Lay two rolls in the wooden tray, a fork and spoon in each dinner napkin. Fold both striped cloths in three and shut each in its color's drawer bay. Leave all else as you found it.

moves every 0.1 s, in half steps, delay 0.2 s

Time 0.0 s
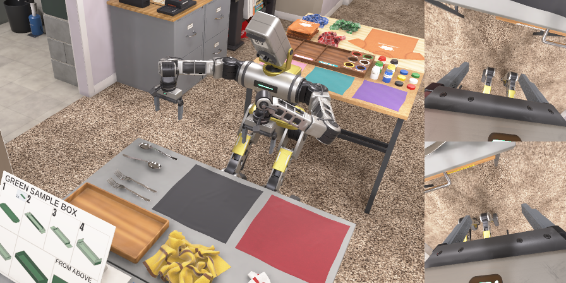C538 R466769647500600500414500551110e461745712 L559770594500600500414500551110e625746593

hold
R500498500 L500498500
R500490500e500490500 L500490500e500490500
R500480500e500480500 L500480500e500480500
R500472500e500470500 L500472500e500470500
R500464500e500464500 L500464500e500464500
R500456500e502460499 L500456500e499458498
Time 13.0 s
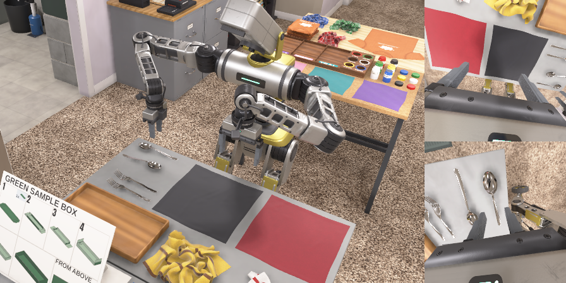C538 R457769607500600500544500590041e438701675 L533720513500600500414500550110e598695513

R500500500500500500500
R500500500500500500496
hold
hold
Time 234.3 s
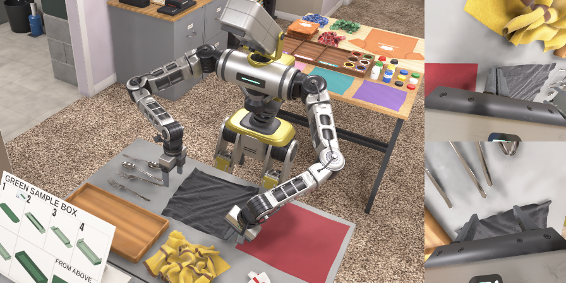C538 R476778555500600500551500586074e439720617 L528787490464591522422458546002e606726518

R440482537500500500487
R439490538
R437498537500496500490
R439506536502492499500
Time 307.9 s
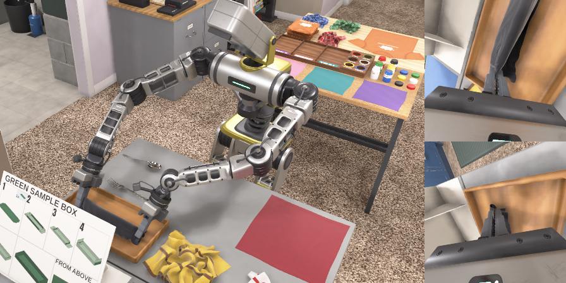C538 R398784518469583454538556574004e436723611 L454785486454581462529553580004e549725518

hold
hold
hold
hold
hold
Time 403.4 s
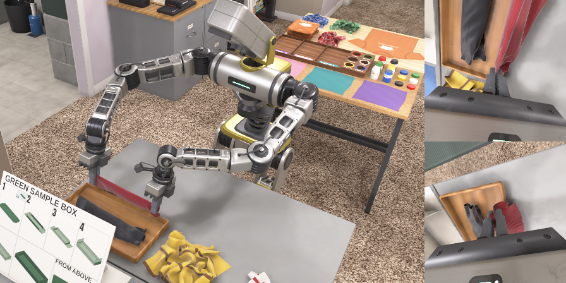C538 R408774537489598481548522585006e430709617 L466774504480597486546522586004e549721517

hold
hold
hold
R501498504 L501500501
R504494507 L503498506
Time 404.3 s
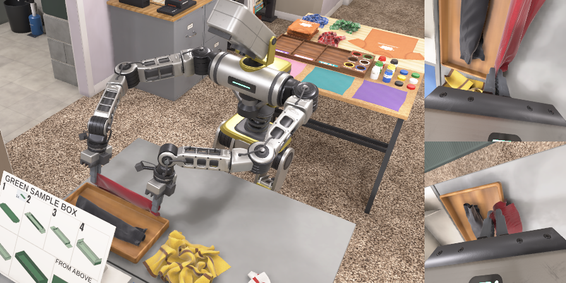C538 R409773539487597481547522585006e429708620 L467773506480597486546522586004e550721516

R510488513504500502500e497486508 L508492509503500500500
R508486512e497484508 L505492509
R507484510501500501500 L505492509
R505486511503500503500 L507492510
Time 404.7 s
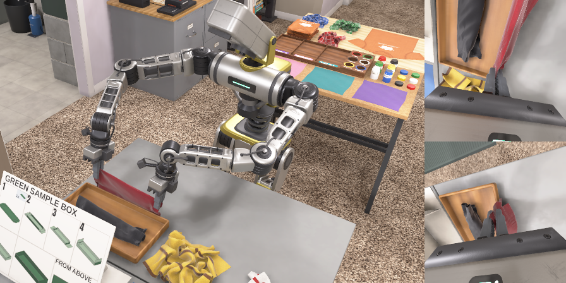C538 R411770542487598484547521586006e428705622 L469772509480597488546520587004e551721515

R505484509 L505490509501500499500
R504482507504500502500 L504490507
R504482507 L503490509
R505482506503500503500 L504490507
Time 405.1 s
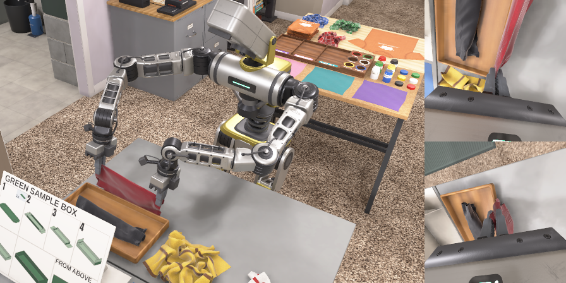C538 R412766544485598486547520586006e428704623 L470770510481597488546519587004e552721514

R504480507503500503500 L504490507501500501500
R503480506503500503500 L504490507
R503480503503500503500 L504490507503500500500
R503482503503500503500 L503490506
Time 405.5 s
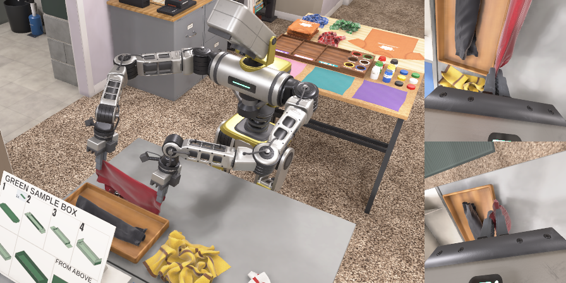C538 R413762546483598488546519587006e428702624 L471768512480597489546519587004e553720513

R501486501 L503492503
R501490501501500501500 L501494501
R500494500
R500498500
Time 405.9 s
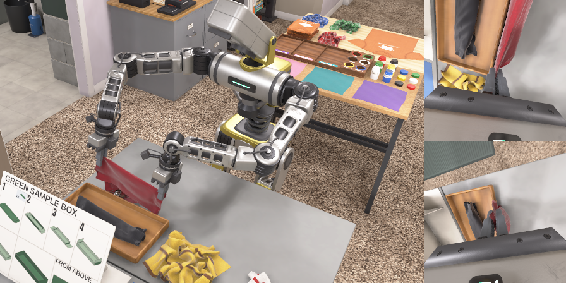C538 R414759546481598489546519587006e428700624 L471766513480598490546518587004e553720513

hold
hold
hold
hold
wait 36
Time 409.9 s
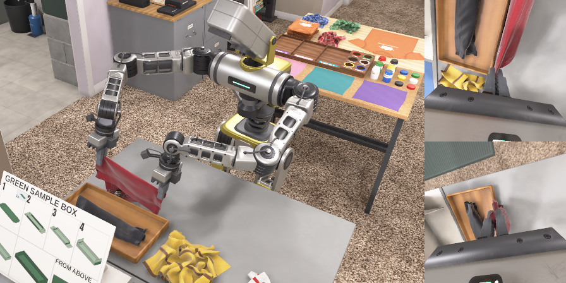C538 R414759546481598489546518587006e428700624 L471766513480598490546518587004e553720513

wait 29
R503504503 L503504503499500501500
R504510507497500500500 L503510506
R505516511494500500500 L504516507496500501500
R507518513493500501500 L507518510493500501500
R508520514493500501500 L507518510493500501500
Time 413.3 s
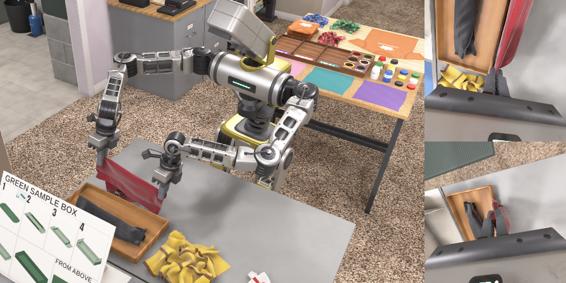C538 R414760547481597488546520587006e427701626 L471767514480597489546520587004e554721513

R509520516493500501500 L505518511493498501500
R508520517493498501500 L507518513493498501500
R507520516493498501500 L508518512493500501500
R508522514493500501500 L508518512493500501500e506504497
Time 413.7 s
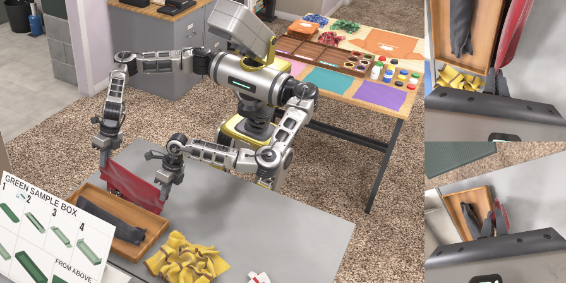C538 R416764550480596483545525586006e427703632 L473771516479596483545525586004e555724513

R507522513493500501500 L508518512493500501500
R507520513493500501500 L510516513493500501500
R508520514493500501500 L510516513493498501500
R508520514493500501500 L510518513492498500500
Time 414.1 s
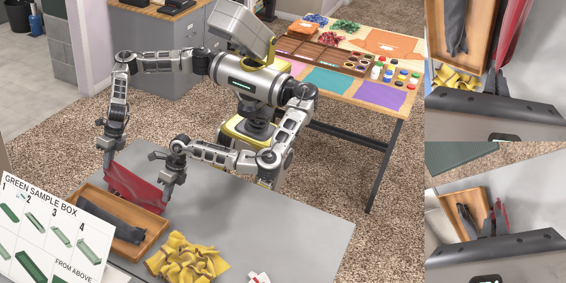C538 R418769553479595477545530584006e427705638 L475775519478595478545530584004e557725513

R508522514493498504500 L509516516492500500500
R507522516493500504500 L509514516493500501500
R508520514491500503500 L508514514491500503500
R508518514491500503500 L509514516491500503500
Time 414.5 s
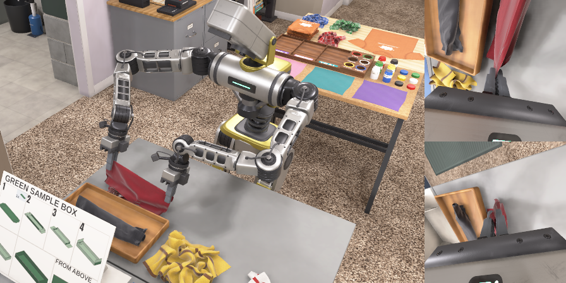C538 R420774557477593472543536583006e427707643 L477779522478593472544536583004e557727514

R509518516491500503500 L509512516491500503500
R508518517493500501500 L511510514490500501500
R509518516491498503500 L509510516490500501500
R508518517490500501500 L509510516491500503500
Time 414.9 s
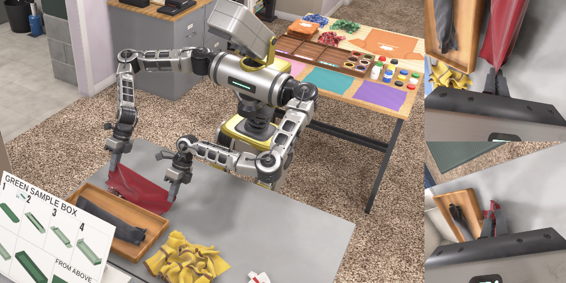C538 R422778560475591466543542580005e428708648 L479782525476591466543542580004e557729515

R509516519490500501500 L511510517491498503500
R509516519491500503500 L511508517491498503500
R509514519491500503500 L511508517491500503500
R512512519491500503500 L512508519491500503500
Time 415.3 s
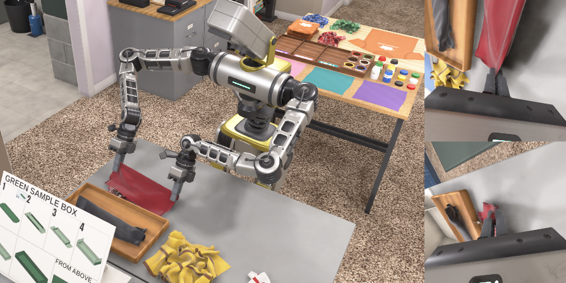C538 R424782564474588459542548577005e429709654 L481784529474588459542548577004e557731516

R512512522494500503500 L514508520493500501500
R512510522494500503500 L514506520494500503500
R512508522494500503500 L514504520494500503500
R512508522496500504500 L513504523494500503500
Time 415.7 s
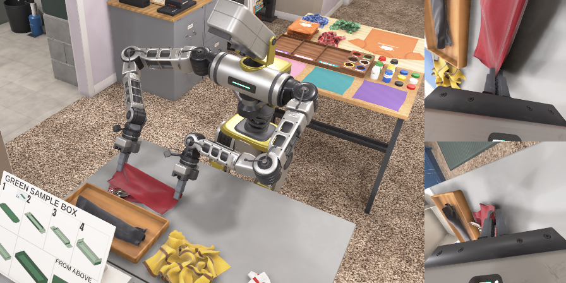C538 R426784568472585455541553574005e430710659 L483785533473585454541553574004e557734517

R512508522496500504500 L513504523496500501500
R513506523 L515504522497500503500
R513504523496500501500 L514504520497500503500
R512502519 L511502517496500501500e496500504
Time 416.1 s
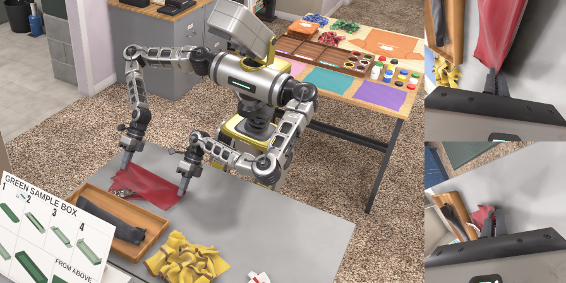C538 R429786573470582451540557572005e432709663 L486786538471582451540557572004e557736518

R508500512 L507502513
R503500506 L503500506
hold
R500500500
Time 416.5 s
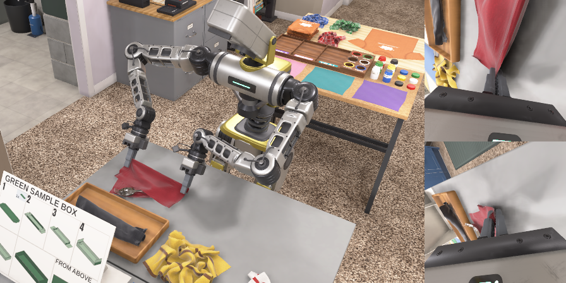C538 R431786576470581450539558571005e433709666 L488787542470581450539559571004e556736519

hold
hold
hold
hold
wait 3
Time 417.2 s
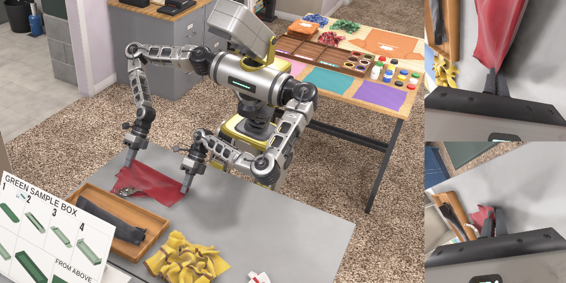C538 R431786576470581450539558571005e433709666 L488787542470581450539558571004e556736519

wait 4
R500500500499500501514 L500500500500500500514
L500500500500500500504
hold
R499500501501498499496 L501500499500500500505
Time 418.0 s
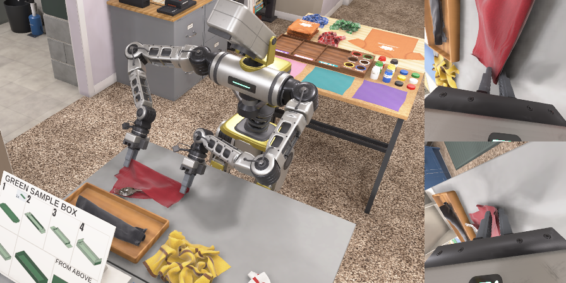C538 R431786576469581450539559571019e433709666 L489787542470581450539558571013e556736519

R494500503 L504500499500500500514
R480496514504500499505 L520496492504500499500
R465492524510500496500 L534492484511500495500
R468484519519494493500 L527484482519494493500
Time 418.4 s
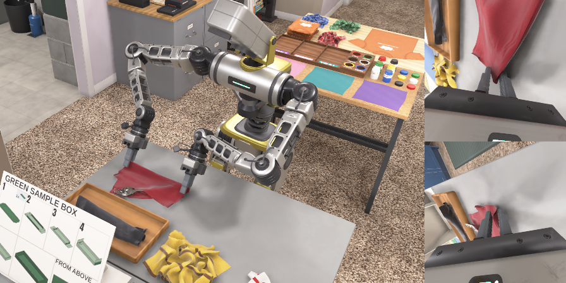C538 R429786578470582451539557572019e433708667 L490786541471582451540557572020e558736518

R479478506524488494500 L510478488524486494500
R489480500524480496500 L499480490524478496500
R495484494523474501500 L495486491521474502500
R496486493520470503500 L495488491518470505500
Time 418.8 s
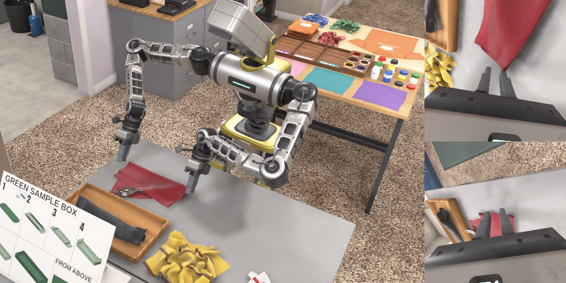C538 R424782580477590462534544583020e433705667 L494782538478590462534543584020e563735515

R495488491517468506500 L493488490515470505500
R493490493515468505500 L493490490515470505500
R495492491515468505500 L495492491515468505500
R495494491514468506500e491490479 L493492490514468503500
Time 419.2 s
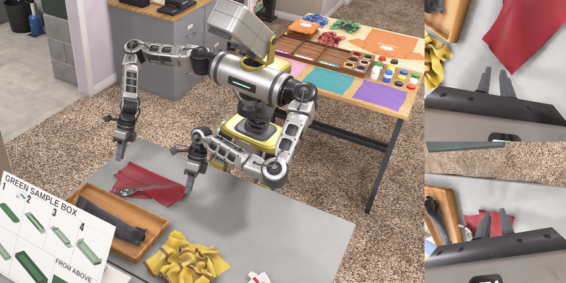C538 R423779578482594470512532594020e431705663 L492780536482594470512532594020e563736515

R495494491513468505500e492492477 L493494490513468505500
R493494493514470503500 L493496490514468503500
R496500493516468502500 L490498490516468502500e493500504
R496500490514468500500 L488500490514468500500
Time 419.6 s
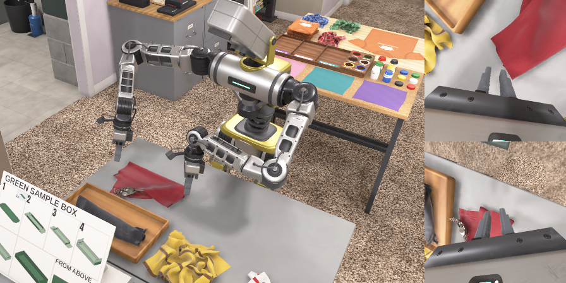C538 R422778577486596477487522597020e429704659 L491778534486596477487522597020e563738517

R497500489516468499500 L485500490514470500500
R499500487516470499500 L486502491516470499500
R500500486514470498500 L483502491514468498504
R500502486516468496500 L480502491513468496500
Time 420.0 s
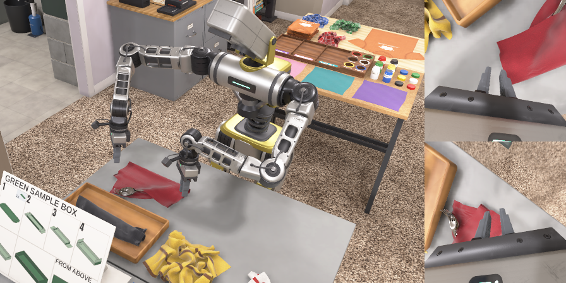C538 R421778574491598485464511593020e428704652 L488778532491599485464511593020e560738518

R499502484514468498500 L480502491513468496500
R502502484513468496500 L482502490511468497497
R502504484510466496505 L482504492511468497500
R502504487510466496500 L482504492510466496500
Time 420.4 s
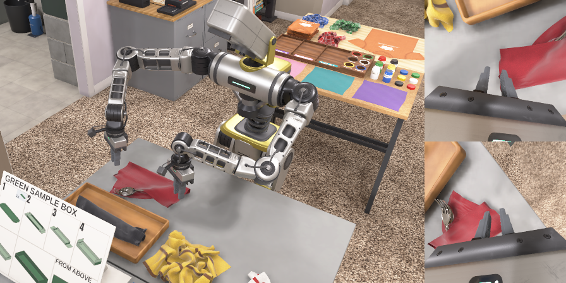C538 R421779571496600494443503582020e427705644 L484779530497600494443503582021e555738521

R502506487509468497500 L482506492507466496500
R502508487506466497497 L482506492504466499500
R502510490503466497500 L485510492503466500500
R500518494501472499500 L490520495501472499504
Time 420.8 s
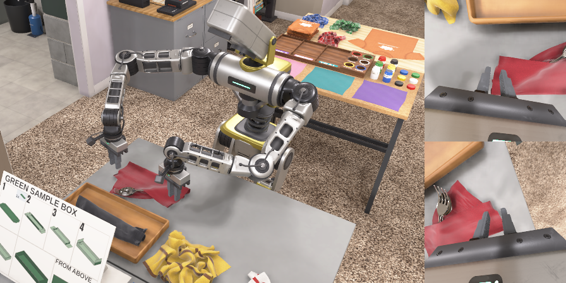C538 R422780568499600500423500564025e427706638 L480780528500600500423500564021e551738525

R502528496500480500500 L494528497500480500500
R501522499500490500500 L497520497
R500508500 L499508499499498501497
L500500500
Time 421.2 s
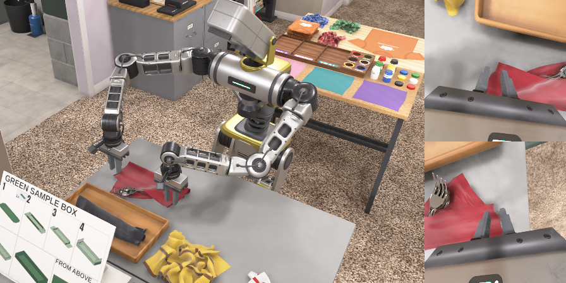C538 R422784567500600500414500551022e427708635 L478785527500600501414500551025e550739527

hold
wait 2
R500502500 L500502500
R500506497 L500506497
R500512497 L500512497
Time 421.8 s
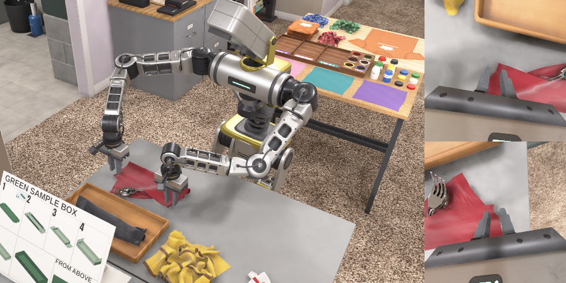C538 R422785567500600500414500551022e427708635 L478785527500600500414500551022e550739527

R500514497 L500514497
R500516497 L499514499
R500514497 L499514499
R499512499 L499512499
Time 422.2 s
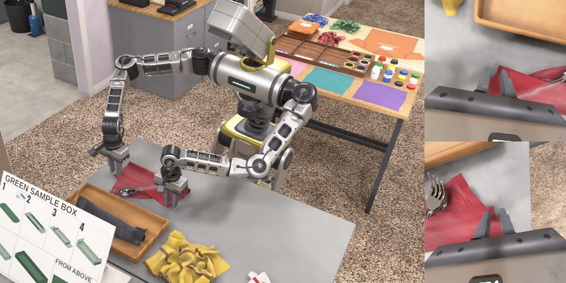C538 R422787566500600500414500551022e427709634 L478787526500600500414500551022e550740527

R499508499 L500508500
L499504501
hold
hold
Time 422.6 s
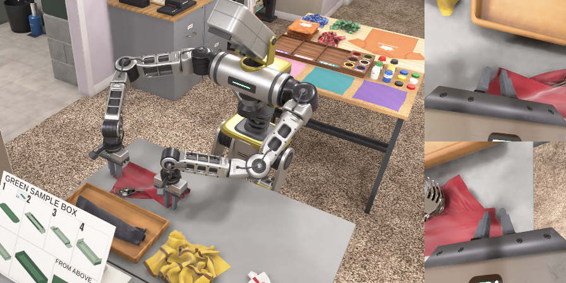C538 R422789566500600500414500551022e427710633 L478789526500600500414500552022e550741528

hold
R500502500 L501502499
R500504500 L501504499
R500506500 L500506500
R500508500 L500506500
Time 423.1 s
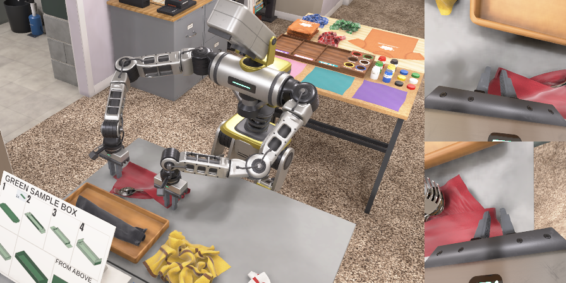C538 R422790566500600500414500551022e427710633 L478790526500600500414500552022e550741528

L500508500
R500506500
R500506500501500501496 L500506500501500499496
hold
hold
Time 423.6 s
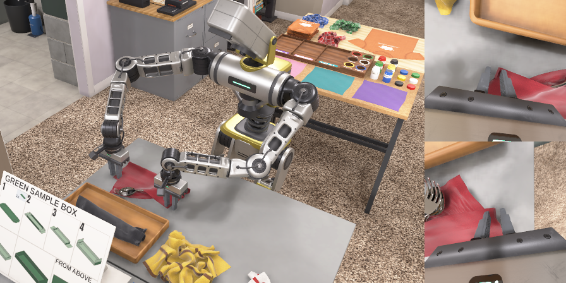C538 R422790566500600500414500551019e427710633 L478790526499600500414499552019e550741528

hold
R501506501500500500495 L500506500500500497496
hold
R501506501501500499496 L500508500499500499496
